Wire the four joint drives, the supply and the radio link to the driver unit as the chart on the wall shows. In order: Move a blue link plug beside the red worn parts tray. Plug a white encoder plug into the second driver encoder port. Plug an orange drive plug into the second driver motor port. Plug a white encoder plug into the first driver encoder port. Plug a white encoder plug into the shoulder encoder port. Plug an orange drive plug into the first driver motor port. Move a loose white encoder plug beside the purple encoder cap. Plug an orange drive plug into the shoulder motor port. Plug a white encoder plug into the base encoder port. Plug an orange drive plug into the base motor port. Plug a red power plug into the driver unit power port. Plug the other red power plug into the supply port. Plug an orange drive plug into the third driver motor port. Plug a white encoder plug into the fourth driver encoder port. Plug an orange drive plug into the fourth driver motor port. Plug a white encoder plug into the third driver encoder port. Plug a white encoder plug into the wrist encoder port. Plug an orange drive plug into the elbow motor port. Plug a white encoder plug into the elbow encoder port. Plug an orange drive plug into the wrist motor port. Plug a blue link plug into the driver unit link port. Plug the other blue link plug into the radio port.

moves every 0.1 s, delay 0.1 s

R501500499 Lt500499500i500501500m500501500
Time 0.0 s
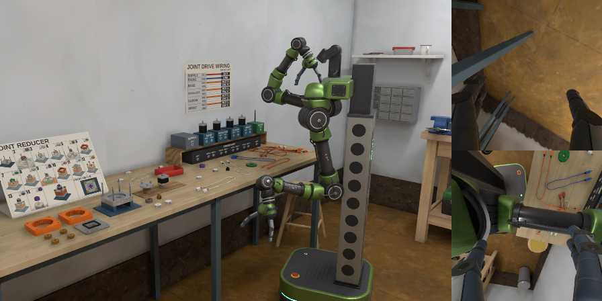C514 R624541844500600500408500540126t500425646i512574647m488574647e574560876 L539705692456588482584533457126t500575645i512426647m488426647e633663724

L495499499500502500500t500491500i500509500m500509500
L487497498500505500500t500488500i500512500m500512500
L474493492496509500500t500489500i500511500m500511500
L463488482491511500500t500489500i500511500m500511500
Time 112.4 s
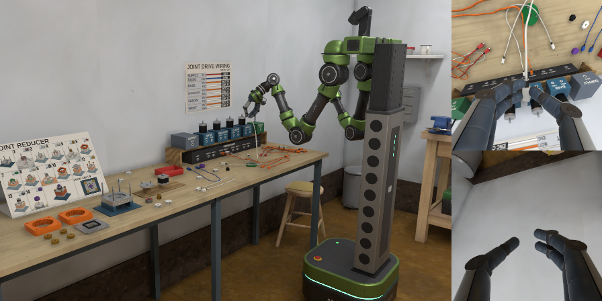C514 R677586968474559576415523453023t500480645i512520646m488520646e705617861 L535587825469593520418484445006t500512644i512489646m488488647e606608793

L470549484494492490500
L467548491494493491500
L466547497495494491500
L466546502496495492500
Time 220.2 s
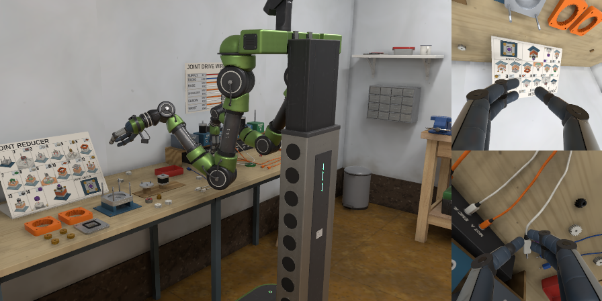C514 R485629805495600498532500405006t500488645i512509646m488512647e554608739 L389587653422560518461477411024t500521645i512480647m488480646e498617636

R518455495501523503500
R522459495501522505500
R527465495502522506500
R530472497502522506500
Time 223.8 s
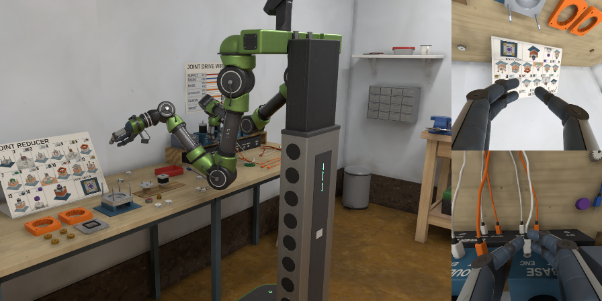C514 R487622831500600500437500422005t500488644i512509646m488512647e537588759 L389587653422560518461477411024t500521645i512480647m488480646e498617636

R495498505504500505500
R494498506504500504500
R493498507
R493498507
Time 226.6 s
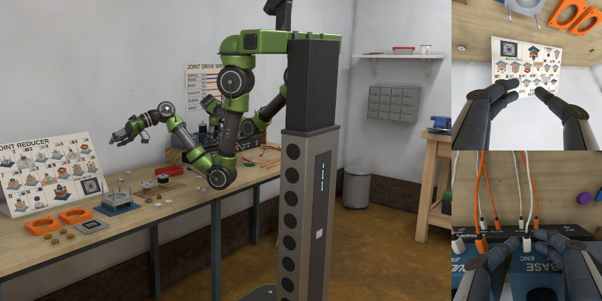C514 R486621832494600506437501422025t500479645i512520646m488521646e538590758 L389587653422560518461477411024t500521645i512480647m488480646e498617636

R530471472507500508500
R538472465509500511500
R542474462510500513500
R544478460510500514500
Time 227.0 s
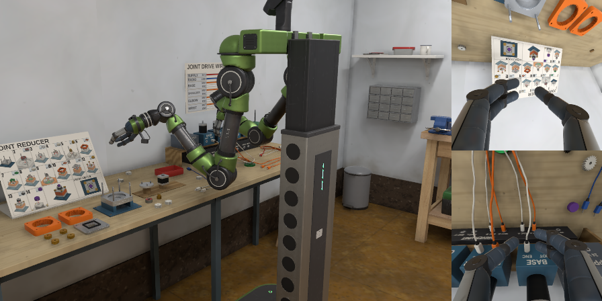C514 R497611822483598514437501422025t500479645i512520646m488521646e546600750 L389587653422560518461477411024t500521645i512480647m488480646e498617636

R544481460511500513500
R544483461510500513500
R542484462510500512500
R536487467507500509500
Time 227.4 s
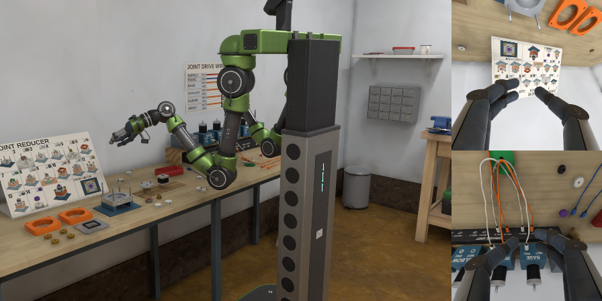C514 R512604808467590527437500422025t500479645i512520646m488521646e562611736 L389587653422560518461477411024t500521645i512480647m488480646e498617636

R528490474504500505500
R517494485
hold
hold
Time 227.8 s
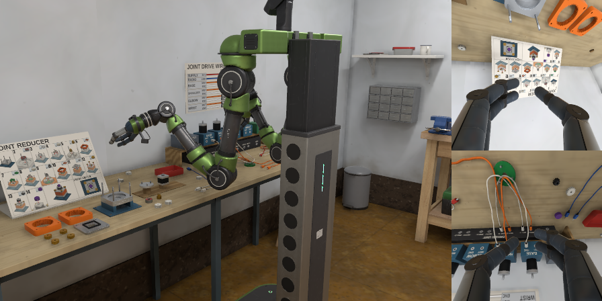C514 R521600799461586532437501422025t500479645i512520646m488521646e572616727 L389587653422560518461477411024t500521645i512480647m488480646e498617636

hold
hold
hold
B500496500
B500490500
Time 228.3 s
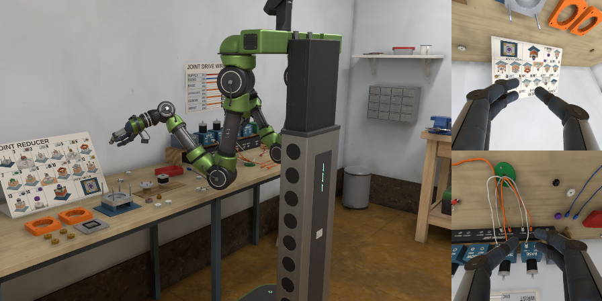C514 R521600799462587532437501422025t500479645i512520646m488521646e572616727 L389587653422560518461477411024t500521645i512480647m488480646e498617636

B500482500
B500475500
B500467501
B500461501
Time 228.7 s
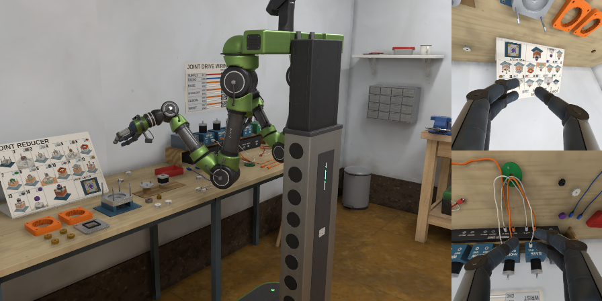C514 R525600804462587532437501422025t500479645i512520646m488521646e577616732 L394587657422560518461477411024t500521645i512480647m488480646e502617641

B500455500
B500450500
B500445501
B500440501
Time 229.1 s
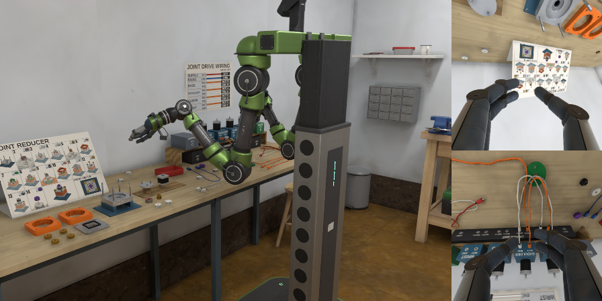C514 R538600818462587532437501422025t500479645i512520646m488521646e590616746 L407587671422560518461477411024t500521645i512480647m488480646e516617655

B500436500
B500433500
B501431501
B501430501
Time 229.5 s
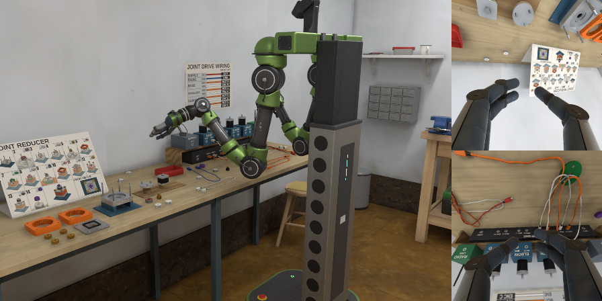C514 R557600838462587532437501422025t500479645i512520646m488521646e609616766 L426587691422560518462477411024t500521645i512480647m488480646e535617675

B500429501
B500429501
B500429501
B500431500
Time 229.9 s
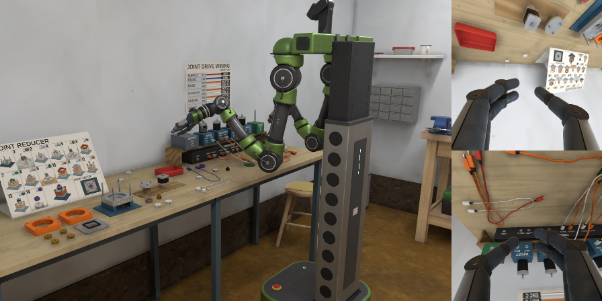C514 R578600861461587531438501422025t500479645i512520646m488521646e630616789 L447587714422560518462477410024t500521645i512480647m488480646e556617698

B500433500
B500436501
B500440501
B500444500
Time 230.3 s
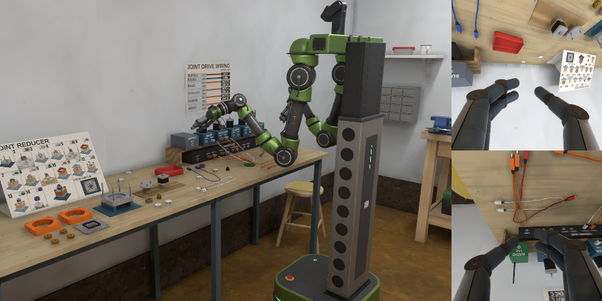C514 R598600883461587531438500422025t500479645i512520646m488521646e650616810 L468587735422560518462477410024t500521645i512480647m488480646e576617719

B500449500
B500455501
B500461501
B500467500
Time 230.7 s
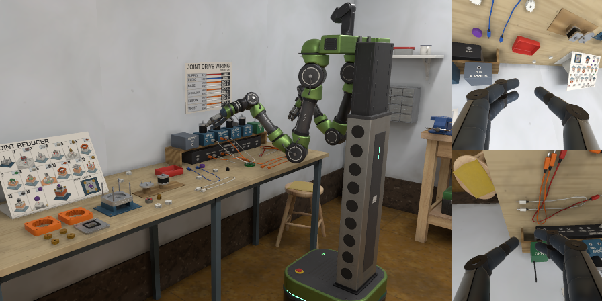C514 R614601900461587531438500422025t500479645i512520646m488521646e665616827 L483587752422560517462477410024t500521645i512480647m488480646e592617736

B500474500
B500482500
B500489500
hold
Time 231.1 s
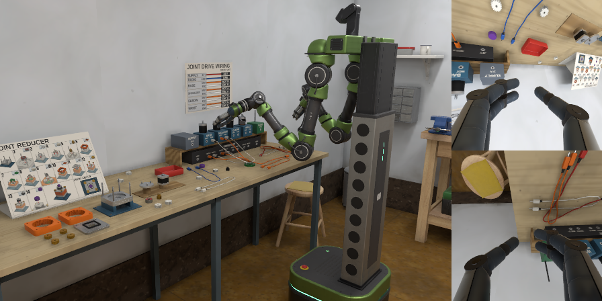C514 R622601908461587531438500422025t500479645i512520646m488521646e673616836 L492586760422560517462477410024t500521645i512480647m488480646e600617744

hold
hold
hold
hold
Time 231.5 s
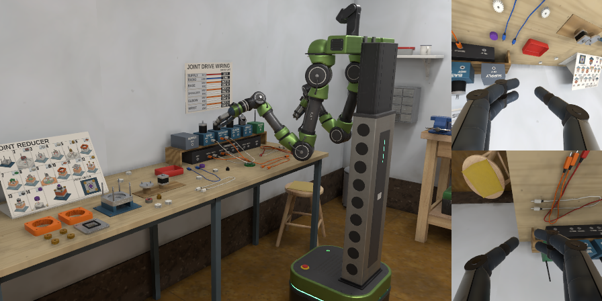C514 R622600908461587531438501422025t500479645i512520646m488521646e674616836 L492587760422560518462477410024t500521645i512480647m488480646e600617745

R503499502 L503499502
R510496507 L510501507
R519493515501501500500 L519504515499501499500
R529490523506505501500 L529507524494503496500
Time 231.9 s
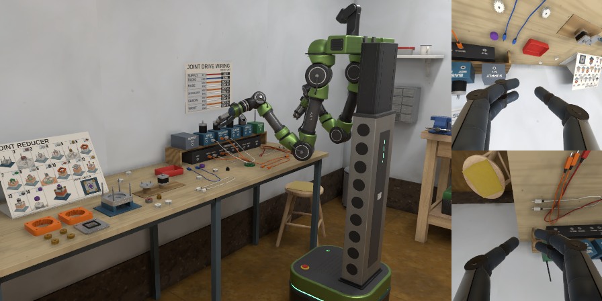C514 R623600909461587531438501422025t500479645i512520646m488521646e674616837 L493587761422560517462477410024t500521645i512480647m488480646e601617745

R536488529511510502500 L536508531489506493500
R540486532515513503500 L540509534485509491500
R541486532517514503500 L541510536484511490500
R540485532518514503500 L541511536485513489500
